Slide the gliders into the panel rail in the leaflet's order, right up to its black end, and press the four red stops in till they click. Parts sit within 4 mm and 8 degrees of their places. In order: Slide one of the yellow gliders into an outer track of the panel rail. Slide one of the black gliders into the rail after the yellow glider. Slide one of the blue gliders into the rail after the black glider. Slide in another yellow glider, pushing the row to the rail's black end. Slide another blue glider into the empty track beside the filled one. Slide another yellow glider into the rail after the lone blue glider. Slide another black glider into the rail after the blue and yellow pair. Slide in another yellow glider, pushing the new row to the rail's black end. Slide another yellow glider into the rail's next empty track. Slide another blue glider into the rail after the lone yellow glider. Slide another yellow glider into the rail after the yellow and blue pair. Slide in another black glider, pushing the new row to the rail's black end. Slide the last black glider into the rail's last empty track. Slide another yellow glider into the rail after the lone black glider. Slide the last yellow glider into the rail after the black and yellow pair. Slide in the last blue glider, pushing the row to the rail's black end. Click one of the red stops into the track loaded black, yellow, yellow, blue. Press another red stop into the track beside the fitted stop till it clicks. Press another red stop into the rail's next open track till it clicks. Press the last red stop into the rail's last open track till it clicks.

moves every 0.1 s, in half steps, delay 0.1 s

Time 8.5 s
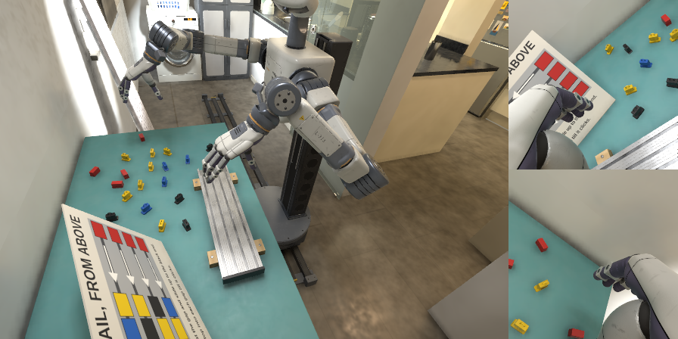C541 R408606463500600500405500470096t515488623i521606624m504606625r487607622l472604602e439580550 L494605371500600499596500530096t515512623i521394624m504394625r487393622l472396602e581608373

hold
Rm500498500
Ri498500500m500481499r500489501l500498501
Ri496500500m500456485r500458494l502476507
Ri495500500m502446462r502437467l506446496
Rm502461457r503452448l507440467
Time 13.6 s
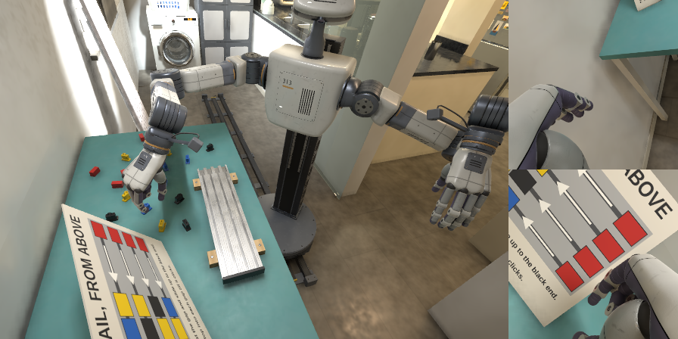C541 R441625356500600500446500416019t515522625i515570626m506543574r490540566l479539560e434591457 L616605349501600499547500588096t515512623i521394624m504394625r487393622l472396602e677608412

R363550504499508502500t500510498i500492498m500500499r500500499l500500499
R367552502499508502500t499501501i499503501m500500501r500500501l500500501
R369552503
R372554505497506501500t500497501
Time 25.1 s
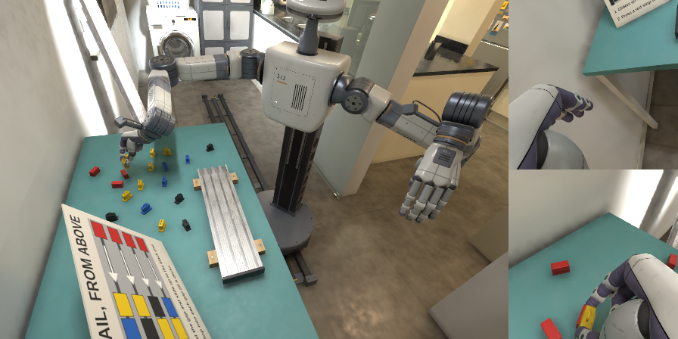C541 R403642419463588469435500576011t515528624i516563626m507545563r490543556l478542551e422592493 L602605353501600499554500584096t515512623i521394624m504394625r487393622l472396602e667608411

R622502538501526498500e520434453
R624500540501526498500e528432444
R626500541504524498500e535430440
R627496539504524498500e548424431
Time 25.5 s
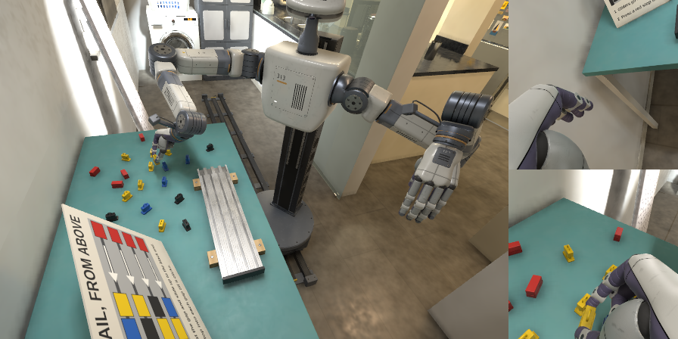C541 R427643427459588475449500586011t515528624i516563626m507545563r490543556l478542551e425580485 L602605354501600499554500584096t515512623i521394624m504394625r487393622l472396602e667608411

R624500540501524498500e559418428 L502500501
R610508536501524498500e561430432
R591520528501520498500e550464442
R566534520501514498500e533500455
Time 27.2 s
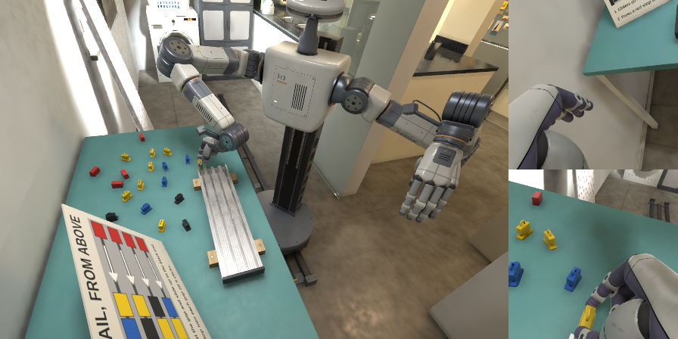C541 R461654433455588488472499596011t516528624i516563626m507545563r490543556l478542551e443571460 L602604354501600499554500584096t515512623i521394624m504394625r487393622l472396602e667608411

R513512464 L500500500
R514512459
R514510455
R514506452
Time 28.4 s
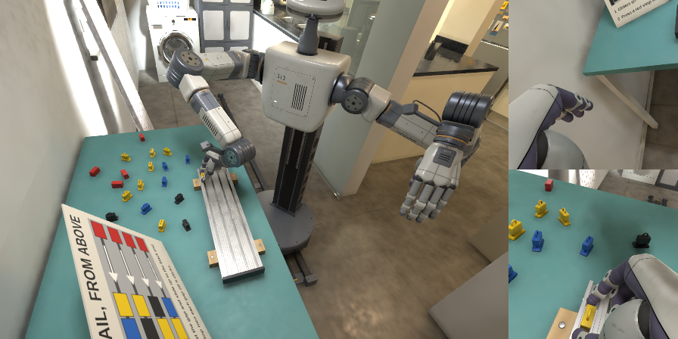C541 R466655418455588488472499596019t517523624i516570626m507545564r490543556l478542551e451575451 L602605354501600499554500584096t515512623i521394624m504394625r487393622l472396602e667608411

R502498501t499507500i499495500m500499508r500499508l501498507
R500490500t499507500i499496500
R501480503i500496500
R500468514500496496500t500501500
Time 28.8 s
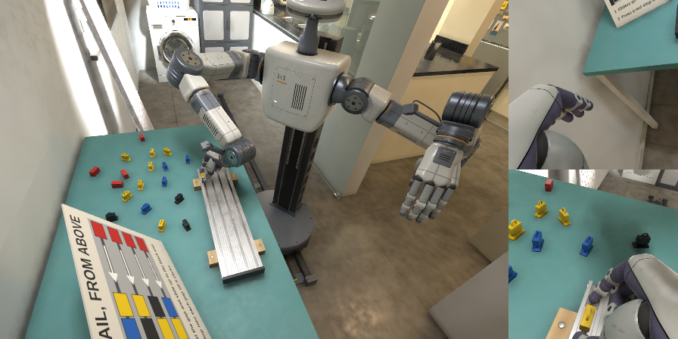C541 R466654418455588488472499596019t515523624i515572625m507543573r490540565l479539559e451575451 L602605354501600499554500584096t515512623i521394624m504394625r487393622l472396602e667608411

R502462532503492492500t500505499i501493499m500500499r500500499l500500499
R502464565505486484500t500501500i500498500m500500501r500500501l500500499e466448547
R501474597509480478500t500506499i500494499m500500499r500500499e458438563
R500484625512474472500t500501500i499500500m500500501r500500501e441450583
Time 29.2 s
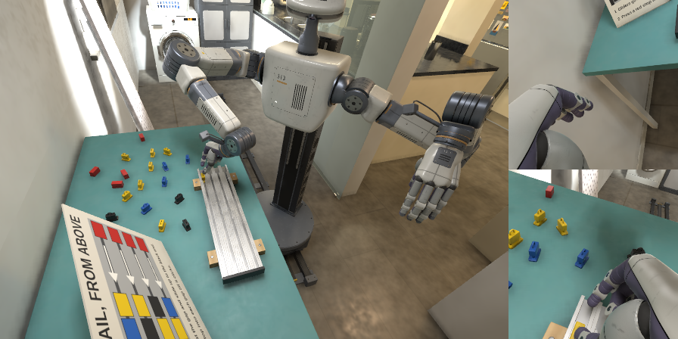C541 R467648424460591487467500594013t515527624i516567625m507543573r490540565l479539559e447568457 L602605353501600499554500584096t515512623i521394624m504394625r487393622l472396602e667608411

R500494637515470469500t500506499i500494499m500500499r500500499l500501499e432476594
R500502644518468467500t500499500i500500501m500500501r500500501l500500501e429494602
R500506637520470468500t500497501i500502501e438504600
R501506623520474472500e451506590
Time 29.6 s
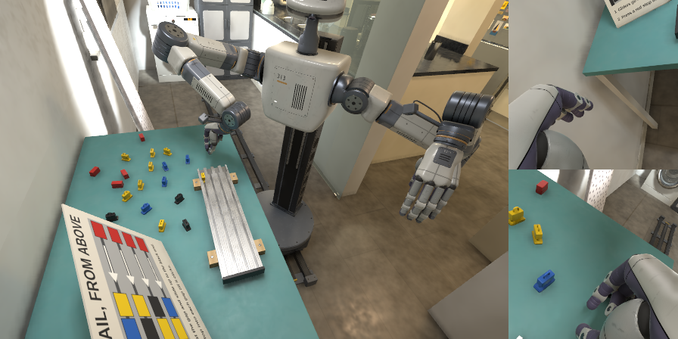C541 R467646449481598489449500586008t515531623i515564625m507543573r490540565l479539559e435561474 L602605354500600499554500584096t515512623i521394624m504394625r487393622l472396602e667608411

R500502602517478477500e463508578
R502500572514484485500
R503500544511490490500
R503500521
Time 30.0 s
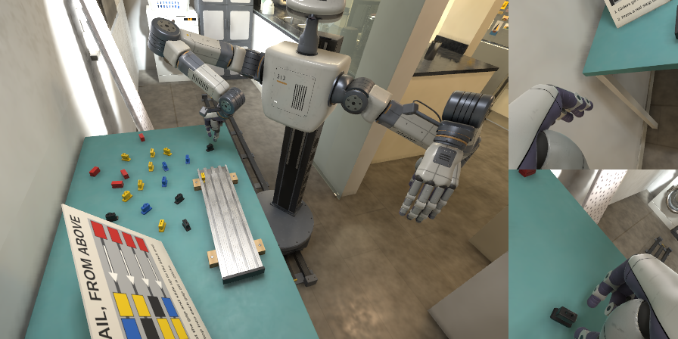C541 R468647470498600498436500577013t515527624i515567626m507543574r490540566l479539560e427563490 L602604354500600499554500584096t515512623i521394624m504394625r487393622l472396602e667608411

hold
R500500500500500500500
hold
hold
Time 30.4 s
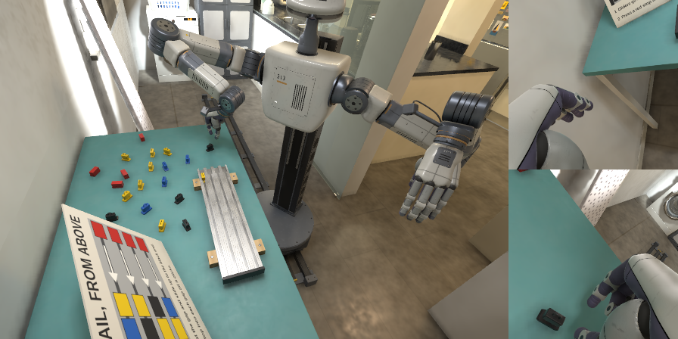C541 R469647473500600500435499576013t515527624i515567626m507543574r490540566l479539560e426563491 L602605353501600499554500584096t515512623i521394624m504394625r487393622l472396602e667608411

R493516493
R485532483
R482548479
R482552479
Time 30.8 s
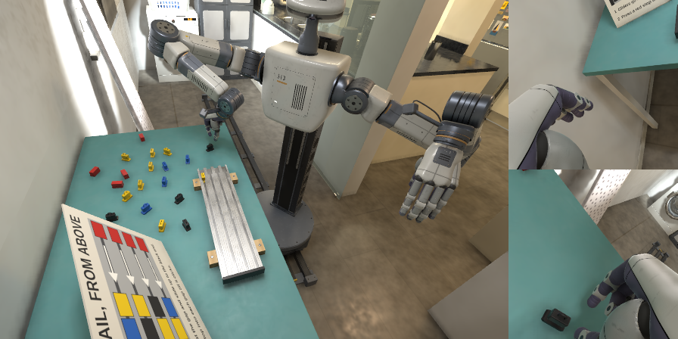C541 R467649471500600500435500576013t515527624i515567626m507543574r490540566l479539560e426565491 L602605354501600499554500584096t515512623i521394624m504394625r487393622l472396602e667608411

R489542488
R494528494t500506500i500495500
R499514497
Ri500494500
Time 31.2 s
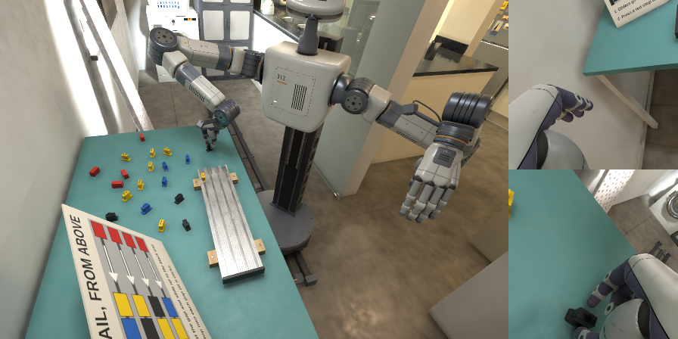C541 R465657469500600500435500576011t515528624i515566626m507543574r490540566l479539560e425570488 L602605354501600499554500584096t515512623i521394624m504394625r487393622l472396602e667608411

Rt500504500i501494500
Rt500504500i501494500
Rt500504500i501494500
Rt500502499i500497499
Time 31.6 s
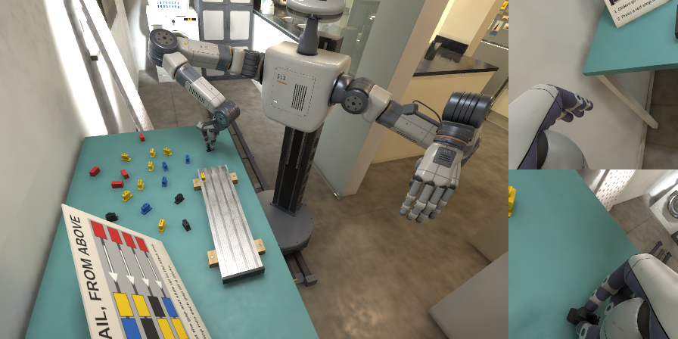C541 R465658468500600500435500576002t515534625i516559626m507543574r490540566l479539560e425571488 L602605354501600499554500584096t515512623i521394624m504394625r487393622l472396602e667608411

Rt500507498i501492497m500500498r500500498l500500499
R500498500t501512496i502488495m500500497r500500497l501500497
R500486500t501513495i502488495m500500497r500500497
R499468497500498500500t501514495i502488495m500500497r500500497l501501497
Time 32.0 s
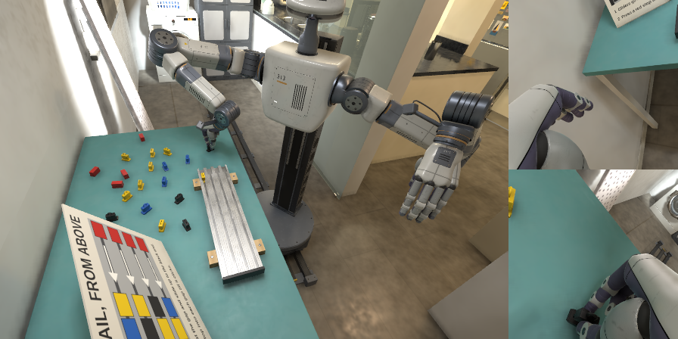C541 R465658468500600500435500576001t515534624i516557625m507543572r490540564l479539558e425571488 L602605354501600499554500584096t515512623i521394624m504394625r487393622l472396602e667608411

R500450493500492500500m500500497r500500497
R498440485500484500500t501513496i502487496m500500497r500500497l501500498e509456512
R495444471500468500500m500500497r500500497l500500498
R493458458500454500500
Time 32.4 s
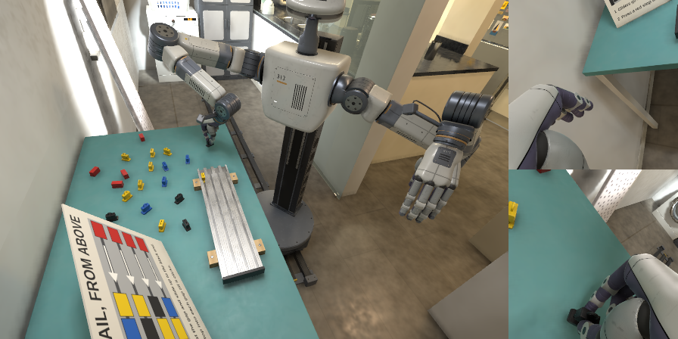C541 R465650467500600500431500572000t515535624i516557625m507543569r490540561l479540555e426565490 L602605354501600499554500584096t515512623i521394624m504394625r487393622l472396602e667608411

R490476444500442500500t502513496m500500497r500501497l500500498
R488490436500434500500
R486496432500430500500m500500497l500501498e512488489
R486500435499430502500m500501498r499501499
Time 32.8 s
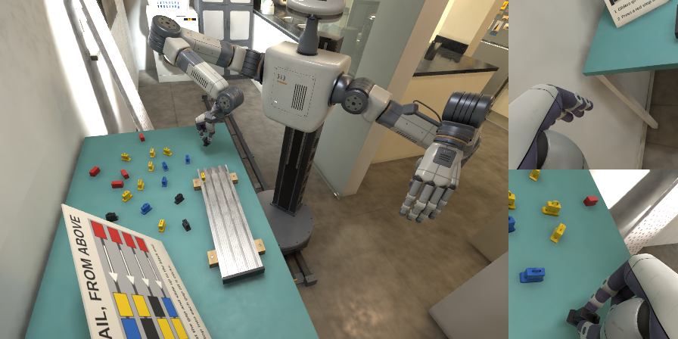C541 R463644457500600500410500543000t515535624i516557626m507543565r491541558l479539553e428561489 L602605354501600499554500584096t515512623i521394624m504394625r487393622l472396602e667608411

R488500436499430502500
R490500437499430502500
R489508441500438500500m500501499r500501499l500501499
R490518451498448499500
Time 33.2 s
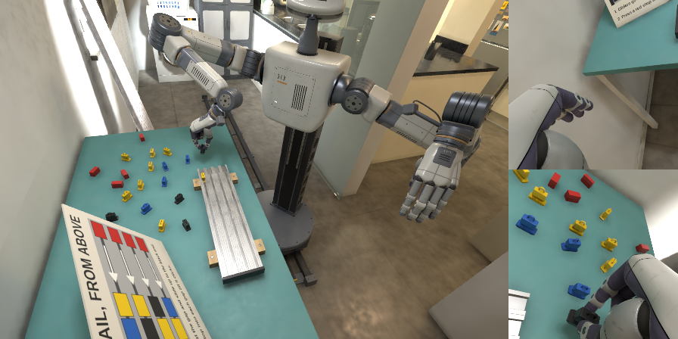C541 R461644445499600501400499498001t515535624i516557626m507544563r490542557l478541552e429559489 L602605354501600499554500584096t515512623i521394624m504394625r487393622l472396602e667608411

R493532465498464499500
R497540479498476499500
R499538490e489538495
R498530496e489538498
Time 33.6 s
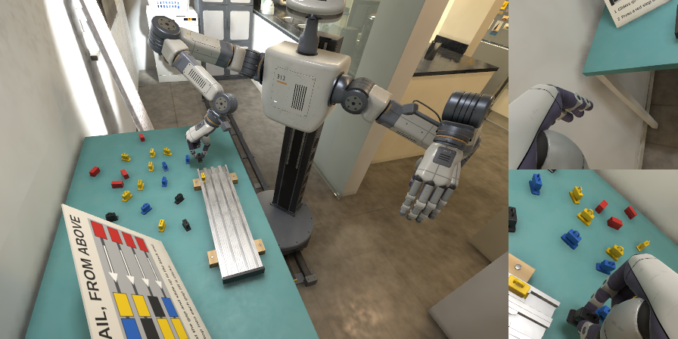C541 R459649437500600501404500471001t515535624i516557626m507545563r490543556l478542551e427562490 L602605354501600499554500584096t515512623i521394624m504394625r487393622l472396602e667608411

R498518499e490528501
hold
hold
hold
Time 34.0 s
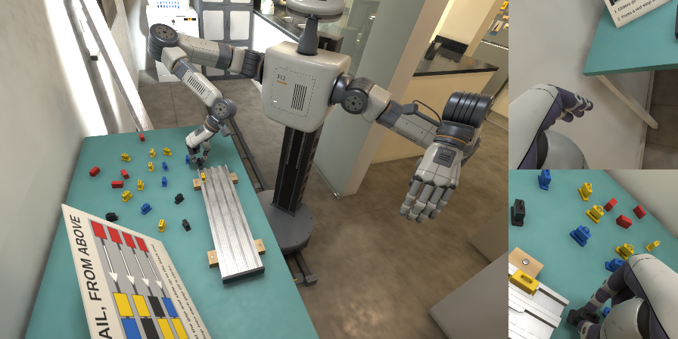C541 R459653436500600500405500469001t515535624i516557626m507545563r490543556l478542551e426567490 L602604354501600499554500584096t515512623i521394624m504394625r487393622l472396602e667608411

R503500492500504500500
R504502482500508500500
R509504470
R514508466
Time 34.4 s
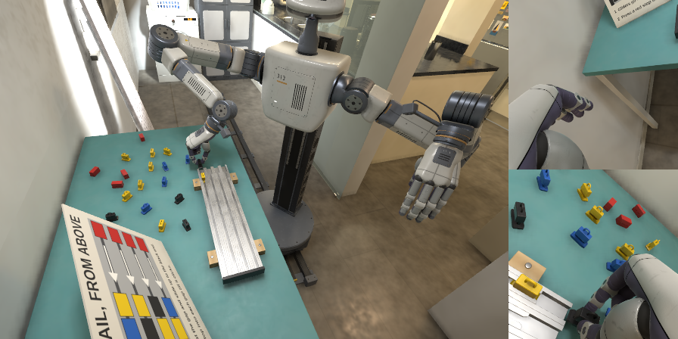C541 R459653434500600500404500472001t515535624i516557626m507545563r490543556l478542551e426568488 L602604354501600499554500584096t515512623i521394624m504394625r487393622l472396602e667608411

R515510465
R513510464
R512506458
R514504455
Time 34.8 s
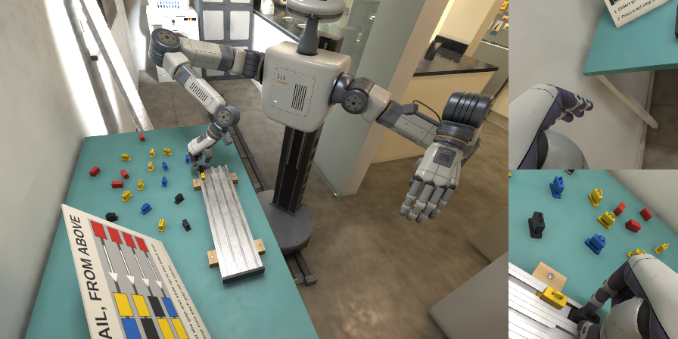C541 R462654427500600500404500473001t515535624i516557626m507545563r490543556l478542551e429569481 L602604354501600499554500584096t515512623i521394624m504394625r487393622l472396602e667608411

R514502452
R513500456t502509497i502490496
R509498470t501503499i501497499
R505498484t500499500i500501500
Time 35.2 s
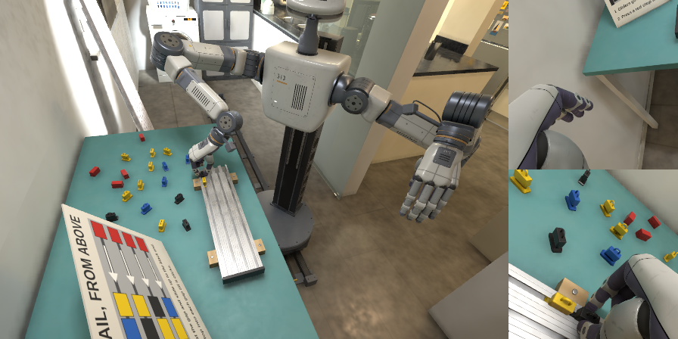C541 R464654419500600500404500473001t516535624i516557626m507545563r490543556l478542551e433569474 L602605354501600499554500584096t515512623i521394624m504394625r487393622l472396602e667608411

Rt499497500i499503500
Rt500495500i499505500
R500500500t500491500i499511499m500499505r500500503l500499504
Rt500495500i499508500m500499504r500499504l500499503
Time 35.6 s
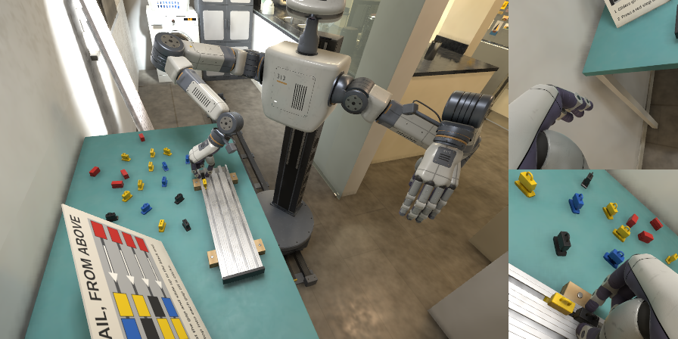C541 R465654418500600500404500472008t515530624i515561626m507545563r490543556l478541551e433569473 L602605354501600499554500584096t515512623i521394624m504394625r487393622l472396602e667608411

Rm499499507r500498507l501498505
Rm499501504r500499504l500500503
Ri500499500m500501504r500501503l500501503
R500492500m500500502r500500502l500500502
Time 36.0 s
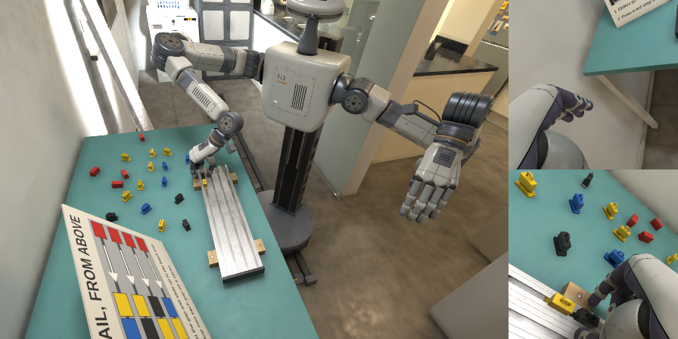C541 R465654417500600500404500472015t515526624i515569626m506544570r490541563l478540556e433570473 L602605354501600499554500584096t515512623i521394624m504394625r487393622l472396602e667608411

R499482502m500500502r500499503
R493468512500502500500m500500502
R483462527l501500501
R463464555499504502500m500500502
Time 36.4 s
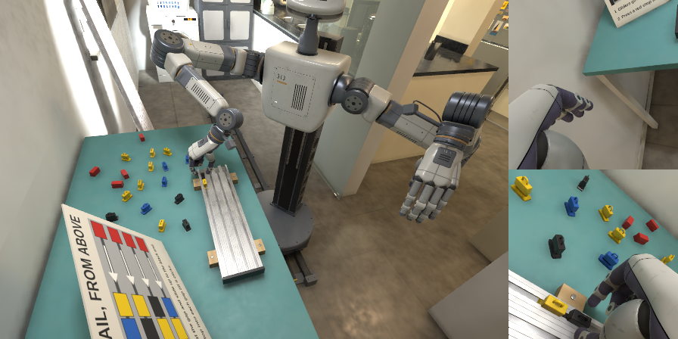C541 R463649420500600500404500473015t515526624i515568626m506544573r490540566l478540558e432567476 L602605353501600499554500584096t515512623i521394624m504394625r487393622l472396602e667608411

R446474582500506500500e463480593
R436488606500510500500m500499501l500499501
R434496614500510500500
R438502610500508500500
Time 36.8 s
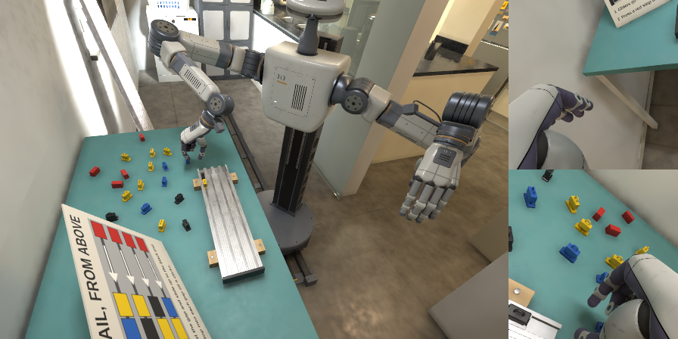C541 R454646435500600500403500477014t515526624i515568626m506544574r490540566l479539559e426564491 L602605354500600499554500584096t515512623i521394624m504394625r487393622l472396602e667608411

R447502592500506500500
R464504562502504501500e483534588
R477504537502504501500e490532557
R488504519
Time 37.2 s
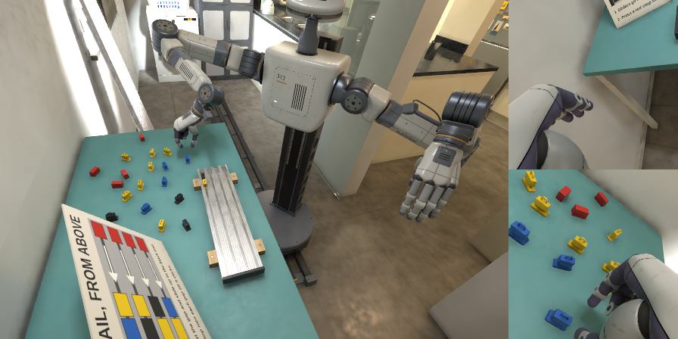C541 R445646451500600499402500481014t515526624i515567626m507543574r490540566l479539560e420569515 L602604354500600499554500584096t515512623i521394624m504394625r487393622l472396602e667608411

hold
hold
hold
R503514488
R507530478
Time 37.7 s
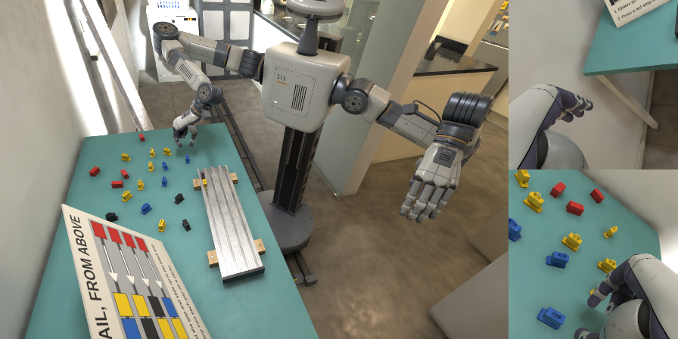C541 R444646453500600500402500482014t515526624i515567626m507543574r490540566l479539560e420571518 L602605354501600499554500584096t515512623i521394624m504394625r487393622l472396602e667608411

R506546471
R505550473
R502542482
R501528491t500504500i500494500
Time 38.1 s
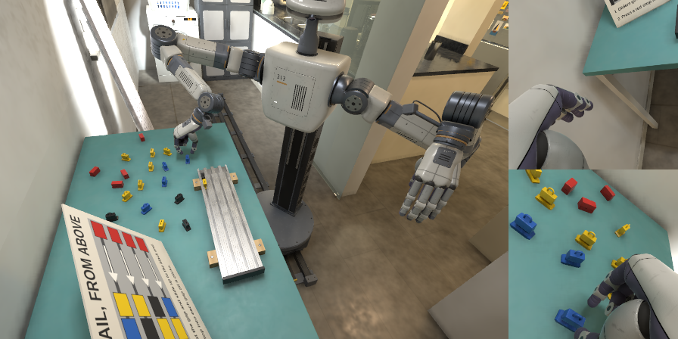C541 R445654448500600500402500482014t515526624i515567626m507543574r490540566l479539560e420574510 L602605353501600499554500584096t515512623i521394624m504394625r487393622l472396602e667608411

R501514498
Rt500504500i501494500e498510499
R500502500t500504500i501494500
Ri501494500
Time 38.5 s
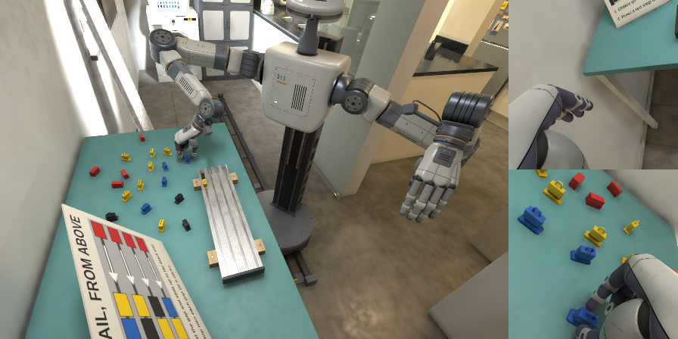C541 R445658447500600500402500482007t515530624i515562626m507543574r490540566l479539560e420576507 L602604354501600499554500584096t515512623i521394624m504394625r487393622l472396602e667608411

Rt500503500i501494500
Rt500504500i501495500
Rt500503499i500495498
R501498498t500508497i501491496m500500498r500500498l500501498
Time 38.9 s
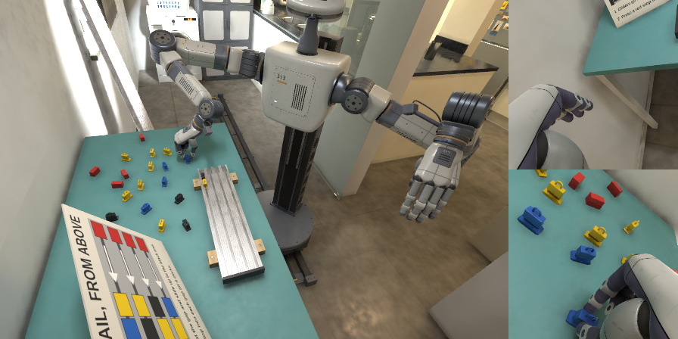C541 R445658447500600500402500482002t515533625i516557627m507543574r490540566l479539560e419576508 L602605354501600499554500584096t515512623i521394624m504394625r487393622l472396602e667608411

R503486499t501513495i502487494m500500497r500500497l501500497e497504508
R504468498m500500497r500500497l501501497e499500513
R514450492500498500500m500500497r500500497l501501497e502486504
R526440481500494500500t502512497i502488496m500500497r500500497
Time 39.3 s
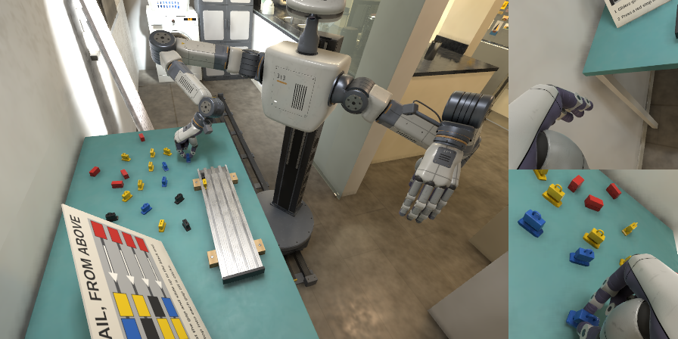C541 R445655447500600500402500482001t515533624i516555625m507543571r490540563l479539557e419577509 L602605353501600499554500584096t515512623i521394624m504394625r487393622l472396602e667608411

R549450462500488500500m500500497r500500497l500500498
R566472451500484500500
R561506455500486500500m500500497r500501497l500500498
R540530470500490500500
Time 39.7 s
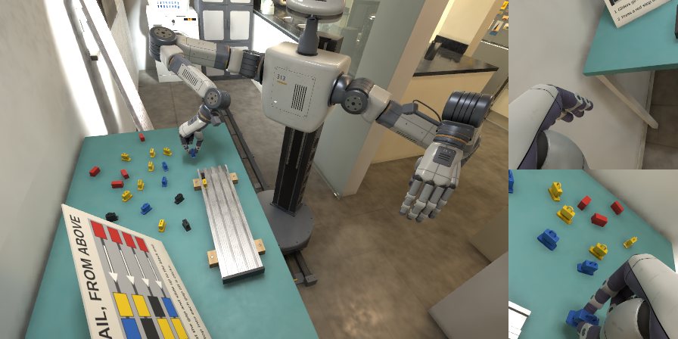C541 R454646441500600500403499475001t515534624i516555626m507544568r490540560l479540554e421572501 L602604354501600499554500584096t515512623i521394624m504394625r487393622l472396602e667608411

R518540486m500500497r500501498l500501498
R503532495500498500500
R498518499m500501498r499501498
hold
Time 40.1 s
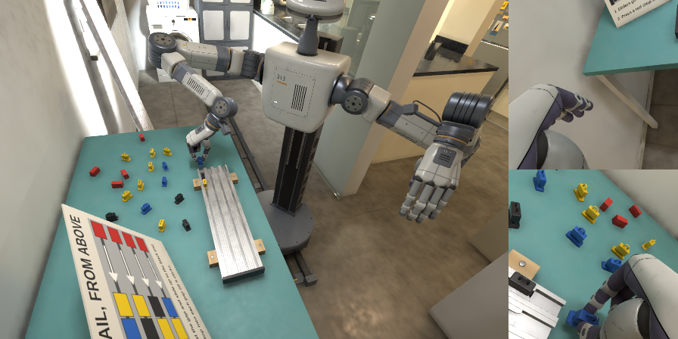C541 R459652437499600500404499471001t515534624i516555626m507544565r490541557l478541552e423575492 L602605354501600499554500584096t515512623i521394624m504394625r487393622l472396602e667608411

hold
hold
hold
R502502489
R505502477500498500500
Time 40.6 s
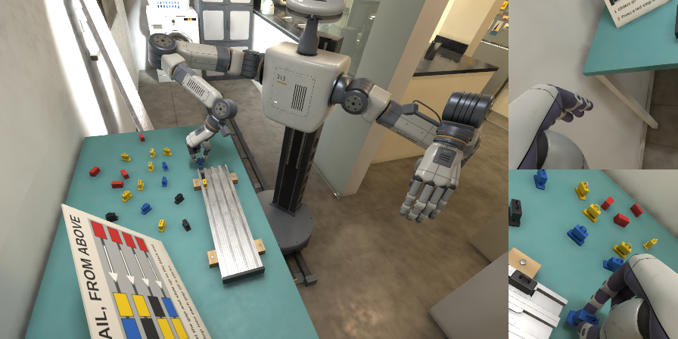C541 R459653437499600500404499471001t515534624i516555626m507545564r490542556l478541551e423575492 L602605354501600499554500584096t515512623i521394624m504394625r487393622l472396602e667608411

R508506468
R511508467
R512512465
R511512464
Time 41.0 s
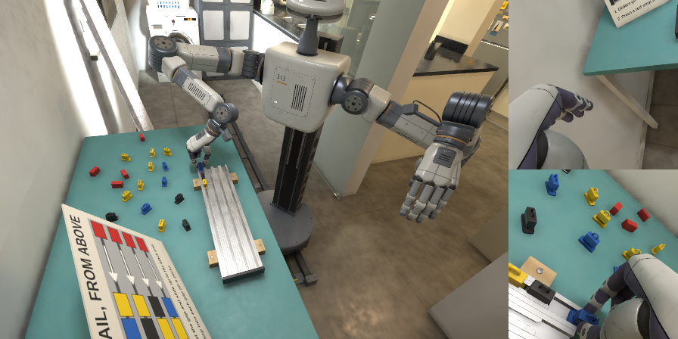C541 R460654431499600500405499470001t515534624i516555626m507545564r490542556l478541551e425576487 L602605354501600499554500584096t515512623i521394624m504394625r487393622l472396602e667608411

R513508461e517500461
R513506456e517498461
R514504455e520498461
R513500456t501509498i501491497m500500499r500501500
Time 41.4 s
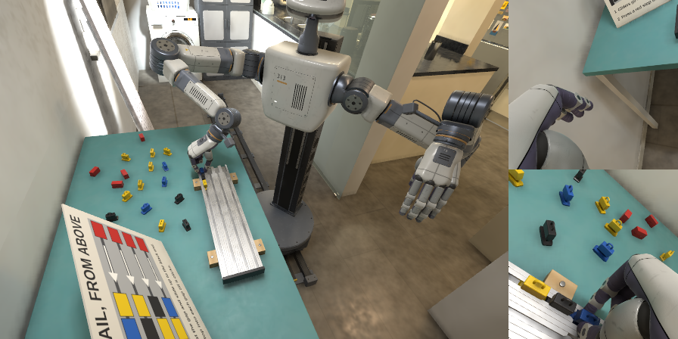C541 R463654423499600500405499470001t515533624i516555626m507545564r490542556l478541551e428576480 L602604354501600499554500584096t515512623i521394624m504394625r487393622l472396602e667608411

R510500469t500503499i500497499m500500499
R504500482t500499500i500501500m500500501r500499500
Rt500497500i500503500m500500501r500499500
Rt500496500i499505500
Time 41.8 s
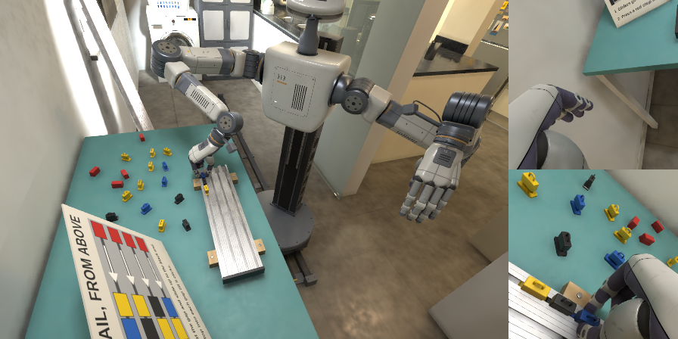C541 R465654418499600500405499470004t515532624i516557626m507545564r490542556l478541551e431576475 L602605354501600499554500584096t515512623i521394624m504394625r487393622l472396602e667608411

R500500500t501491500i499512500m500500502r500499504l500499502
Rt500495500i499509500m500497505l501498506
Rt500499500m500499504r500499507
Rl500500502
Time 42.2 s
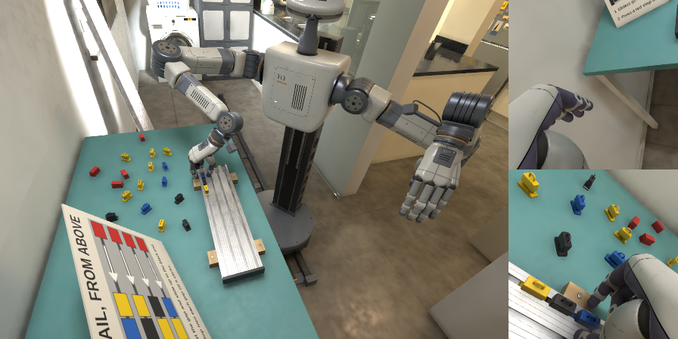C541 R465654418499600500405499470015t515525624i515567626m507543568r490540560l479539556e431576475 L602605354501600499554500584096t515512623i521394624m504394625r487393622l472396602e667608411

R500494500m500500502r500500504l500500502
R500486500
R495476504500498500500m500500502
R485466512500492500500m499500502r500500501l500500502
